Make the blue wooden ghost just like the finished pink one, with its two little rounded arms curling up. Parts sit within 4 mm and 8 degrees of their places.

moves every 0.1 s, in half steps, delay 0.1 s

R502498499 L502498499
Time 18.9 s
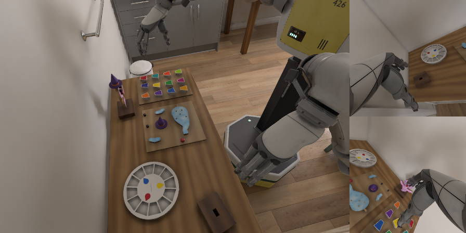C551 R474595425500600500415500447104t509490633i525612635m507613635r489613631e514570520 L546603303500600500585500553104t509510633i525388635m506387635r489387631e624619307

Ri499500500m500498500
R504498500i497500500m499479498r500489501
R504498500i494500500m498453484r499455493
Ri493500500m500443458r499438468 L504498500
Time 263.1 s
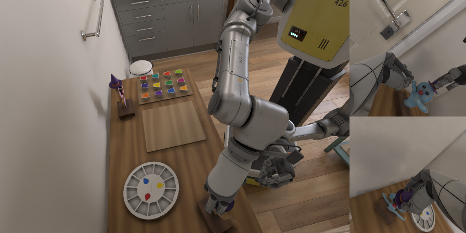C551 R524622287502600500432501427031t515527634i526574635m507574634r489546560e549557392 L556637302411500454454500589000t519449632i526443636m505457629r489453560e668660370

R501498504i500501500r500499501 Lt502480490
Rt500501500r500499503 Lt502480490
Rt500501500i500499500 Lt502480490
Lt502480490
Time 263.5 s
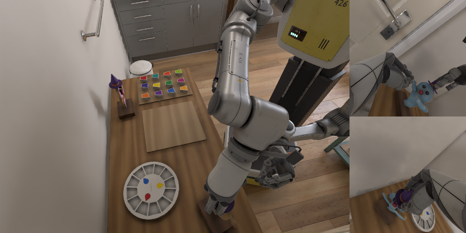C551 R524623287502600500432501427033t515526634i526575635m507574634r489545562e549557391 L556637302411500454454500589000t519449632i526443636m505457629r489453560e668660370

R502500506 Lt502480490
R502506506 Lt502480490
R501512504 Lt502480490
R501514504m500500501 Lt502480490
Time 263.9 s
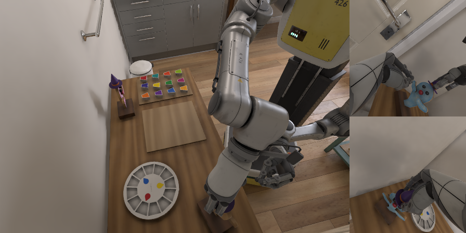C551 R524623287502600499432501427032t515526634i526575635m507574634r489545563e549557391 L556636302411500454454500589000t519449632i526443636m505457629r489453560e668660370

Lt502480490
R501516504 Lt502480490
Lt502480490
R504514505 Lt502480490
Rt500501500i500501501m500501501 Lt502480490
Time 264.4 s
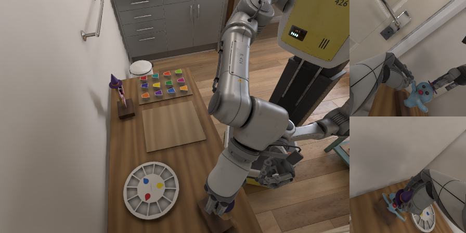C551 R524623286501600499432500427032t514526634i526574635m507574634r489545563e550558391 L556636302411499454454500589000t519449632i526443636m505457629r489453560e668660370

Lt502480490
Lt502480490
R502514506 Lt502480490
Rm500501501 Lt502480490
Lt502480490
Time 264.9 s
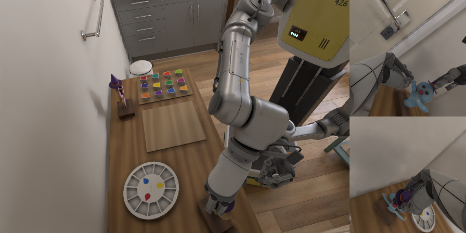C551 R524623287501600499432500427032t515526634i526574635m507574635r489545563e550558391 L556636302411499454454500589000t519449632i526443636m505457629r489453560e668660370

Lt502480490
Lt502480490
Lt502480490
R502512506m501502501 Lt502480490
R502508506 Lt502480490
R502504506 Lt502480490
R501500504 Lt502480490
R502498506m500501501 Lt502480490
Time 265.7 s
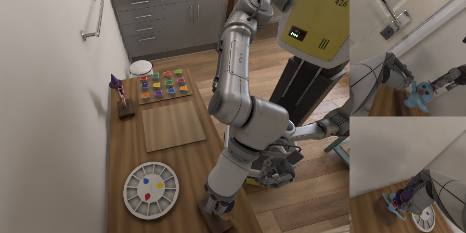C551 R524623287501600499432500427032t515527634i526575636m507575635r489545563e549558391 L556637302411500454454500589000t519449632i526443636m505457629r489453560e668660370

R504498505 Lt502480490
Lt502480490
Lt502480490
Rm499500500 Lt502480490
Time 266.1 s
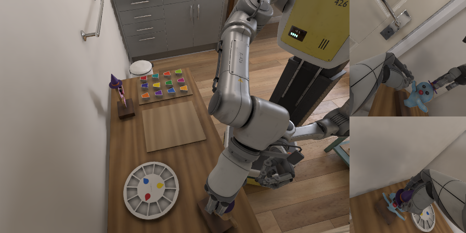C551 R524622287502600500432501427032t515527634i526575636m507575636r489545563e549557391 L556637302411500454454500589000t519449632i526443636m505457629r489453560e668660370

Lt502480490
Ri500499499 Lt502480490
Rm500500499 Lt502480490
R502500506 Lt502480490
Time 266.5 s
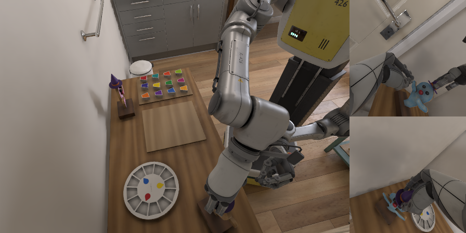C551 R524622287502600500432501427031t515527634i526574635m506575635r489545563e549557391 L556637302411500454454500589000t519449632i526443636m505457629r489453560e668660370

Lt502480490
Lt502480490
Rt500499500 Lt502480490
Rt499497500i500503501m501502501r500499501 Lt502481490i495515493m500500499
Rt499492500i500508501m501507501r500498505 L501498504t499496498i499501499m501488505r500501503
Rt498488500i499513501m500512501r500499506 L502498506t494528504i502476502m501464509r500501506
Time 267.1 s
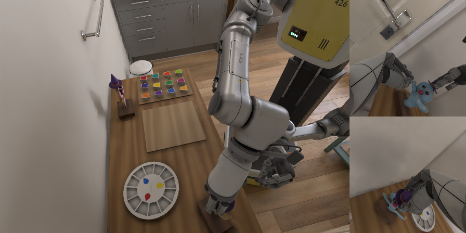C551 R524623287502600500432501427032t515526634i526574635m507575635r489545563e549557391 L556637302411500454454500589000t519449632i526443636m505457629r489453560e668660370

R500496504t498488500i499516500m500516500r500499506 L505498507t492550502i502464501m501445506r500502509
R500492504t498490500i500513499m500516499 L507498506t492548501i501462499m501459502r500502508
R501486504t499491500i500509500m500511500r500500502 L507496508i498476497m501476498
R502480506t499491500i500507500m500507500 L508496510m501491498
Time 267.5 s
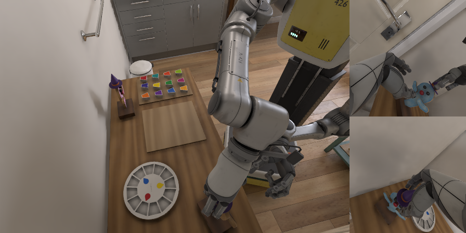C551 R524622287502600500432501427064t512512634i525592635m507593635r489543570e549557391 L557637303411500454454500589070t511492635i527407638m506405637r489456569e669660371

R502466506t498490500i500507500m500506500 L509498512e507500495
R500450504t499492500i500507500m500506500 L509498512e510498486
R500434504i500504500 L509498514e510498481
R502428510501502502500 L511498513
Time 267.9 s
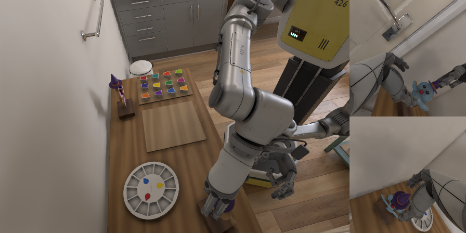C551 R524616287502600500432501427086t510500634i525602636m507602635r489544571e549553392 L558636304411500454454500589089t510502634i526397635m507396635r489457571e671660370

R498434524499504503500 L509498514e510498492
R494450541501506502500 L509498514
R486468559500506500500 L510498515
R485482572500506500500 L509498514
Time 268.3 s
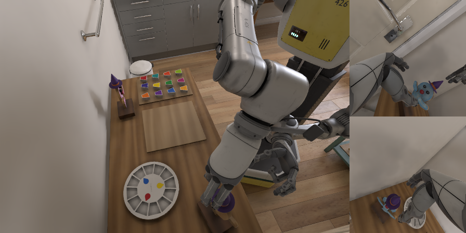C551 R523603291500600499430500429089t510498634i525603636m507604635r489544571e544542396 L561636306411500454454500589090t510502634i526397635m507396635r489457571e673659369

R480488578502508499500 L509498512
R480490576502508499500 L508498510
R479498574502506499500 L507498508
R477506575502506499500 L507498506
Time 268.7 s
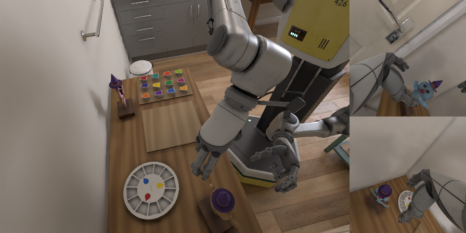C551 R519600305500600499426499433089t510498634i525603636m507604635r489544571e533532409 L562636309411500454454500589090t510502634i526397635m507396635r489457571e675659371

R476514571501506497500 L505500507
R474516572501508497500
R472516573502508499500
R474512572502506499500
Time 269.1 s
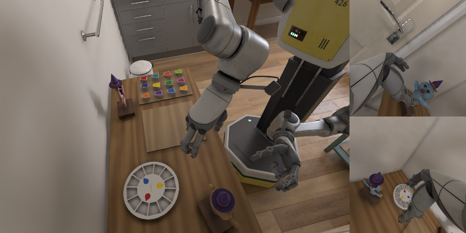C551 R514603320500600499423499436089t510498634i525603636m507604635r489544571e525527420 L563637310411500454454500589090t510502634i526397635m507396635r489457571e676659371

R476514573502506499500
R476518573502506499500
R475518574502506499500
R475518574502506499500
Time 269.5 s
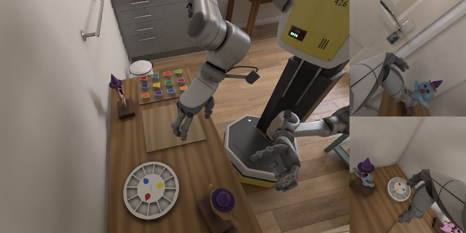C551 R508606335500600499420499440089t510498634i525603636m507604635r489544571e519525432 L563637310411500454454500589090t510502634i526397635m507396635r489457571e676659371

R474518572502508499500
R474516572500508500500e484494549
R476516571500506500500
R475514569502506499500
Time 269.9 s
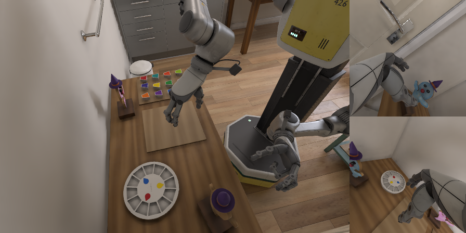C551 R502610350500600499417499444089t510498634i525603636m507604635r489544571e514523443 L563637310411500454454500589090t510502634i526397635m507396635r489457571e676659371

R475514569502506499500
R475514569502506499500
R475516569502508499500
R474518572500508500500
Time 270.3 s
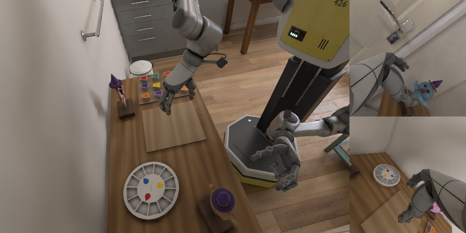C551 R497614364500600499415500448089t510498634i525603636m507604635r489544571e511523455 L563637310411500454454500589090t510502634i526397635m507396635r489457571e676660371

R474516572500506500500 L503498501
R475514569502506499500e493502550
R478512560502506499500
R482510549
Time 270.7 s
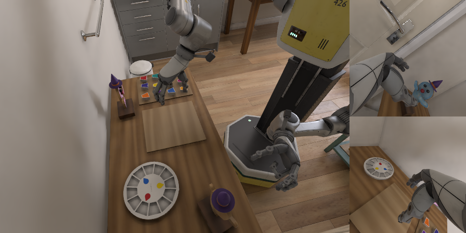C551 R491617379500600499412500452089t510498634i525603636m507604635r489544571e509523467 L563636310411500454454500589090t510502634i526397635m507396635r489457571e676659371

R488506537500504500500
R493504526
R499502513
hold
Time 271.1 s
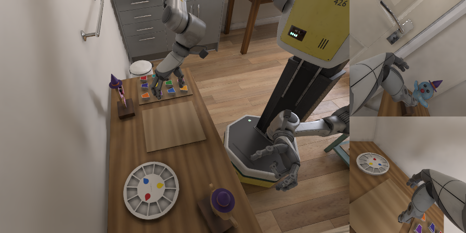C551 R487619387501600499411500454089t510498634i525603636m507604635r489544571e509524474 L563636310411500454454500589090t510502634i526397635m507396635r489457571e676659371

hold
hold
hold
R502496499
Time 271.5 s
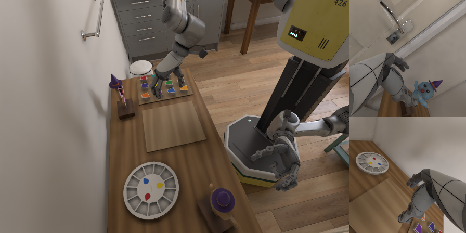C551 R487620388501600499411500455089t510498634i525603636m507604635r489544571e509524475 L563636310411500454454500589090t510502634i526397635m507396635r489457571e676659371

R501496497
hold
hold
hold
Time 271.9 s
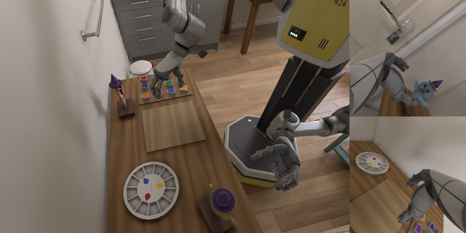C551 R487619387501600499411500455089t510498634i525603636m507604635r489544571e509524474 L563636310411500454454500589090t510502634i526397635m507396635r489457571e676659371

hold
hold
hold
hold
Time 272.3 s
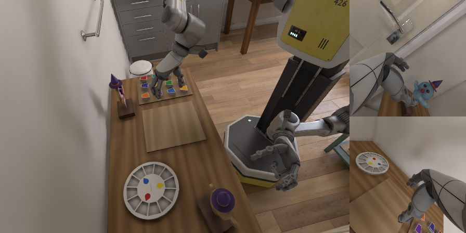C551 R487619387501600499411500455089t510498634i525603636m507604635r489544571e509524474 L563636310411500454454500589090t510502634i526397635m507396635r489457571e676659371

hold
hold
hold
hold
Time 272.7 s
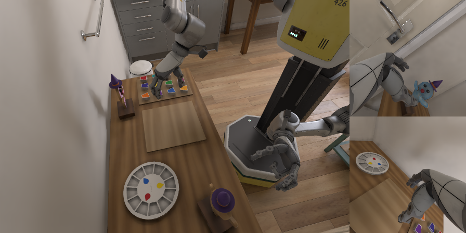C551 R487619387501600499411500455089t510498634i525603636m507604635r489544571e509524474 L563636310411500454454500589090t510502634i526397635m507396635r489457571e676659371

done
